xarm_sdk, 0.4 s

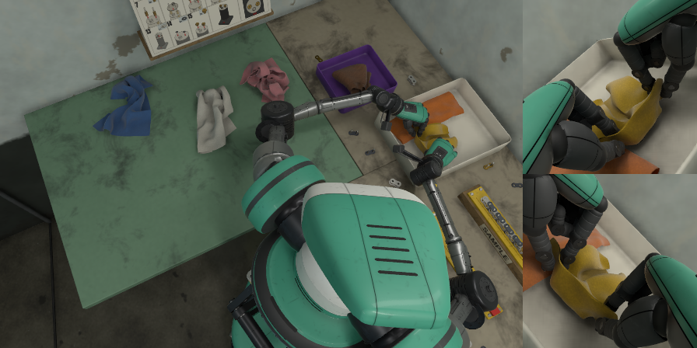R 600 108 851, 33 7 -94, 92 19 34, 0, tips 14 35 125, 17 50 125, 7 45 62, -10 43 56, -22 41 51. L 614 192 851, 17 -33 -93, -72 61 -35, 0, tips 15 -38 125, 19 -53 126, 6 -45 63, -10 -43 56, -22 -42 51. Base. Camera -185 -25 2042, 23 31 -92, 80 -60 0
right.set_servo_cartesian([600.0, 107.7, 851.2, 160.1, 0.0, 101.7])
right.set_gripper_position(0)
right.move_thumb(14.3, 35.1, 125.2)
right.move_index(16.7, 50.5, 125.3)
right.move_middle(6.7, 45.2, 62.5)
right.move_ring(-10.0, 43.2, 55.9)
right.move_little(-21.7, 41.5, 51.2)
left.set_servo_cartesian([614.5, 192.2, 851.2, -159.5, -7.3, -132.9])
left.set_gripper_position(0)
left.move_thumb(15.3, -37.9, 125.4)
left.move_index(18.9, -53.0, 126.3)
left.move_middle(6.2, -44.7, 62.7)
left.move_ring(-9.9, -43.2, 56.1)
left.move_little(-21.8, -42.0, 50.9)
base.move(0.0, 0.0, 0.0)

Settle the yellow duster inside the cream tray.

right.set_servo_cartesian([604.2, 107.6, 864.9, 158.8, 0.1, 101.2])
right.move_thumb(16.5, 51.0, 120.3)
right.move_index(18.7, 37.9, 120.8)
right.move_middle(6.7, 45.0, 63.1)
right.move_ring(-10.1, 43.5, 55.6)
right.move_little(-21.1, 40.7, 51.5)
left.set_servo_cartesian([619.1, 191.9, 865.7, -161.0, -7.5, -131.7])
left.set_gripper_position(3)
left.move_thumb(15.9, -54.3, 119.9)
left.move_index(19.3, -38.1, 121.0)
left.move_middle(6.2, -44.7, 62.6)
left.move_ring(-10.0, -43.4, 56.0)
left.move_little(-21.4, -41.8, 51.3)
base.move(-0.1, 0.0, 0.0)
